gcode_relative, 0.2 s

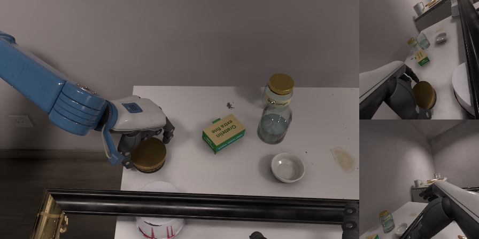R 660 -485 221, 66 53 -53, 75 -54 38, 136, tips 21 -15 175, 30 148 177, 6 149 178, -18 150 173, -40 147 146. L 636 -95 48, 0 0 -100, -100 10 0, 64, tips 21 -9 177, 21 -125 178, 9 -63 96, -14 -59 85, -31 -58 77. Camera 366 -483 790, 42 43 -80, 71 -70 0

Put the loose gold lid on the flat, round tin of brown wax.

T1 G91 G1 X0.0 Y-0.1 Z0.0
T2 G91 G1 X0.0 Y-0.1 Z0.0 A0.0 B0.0 C0.0 S65.2
T2 M100 (middle) 0.0 0.8 5.5
T2 M100 (ring) 0.3 2.5 4.1
T2 M100 (little) 0.3 1.9 4.2
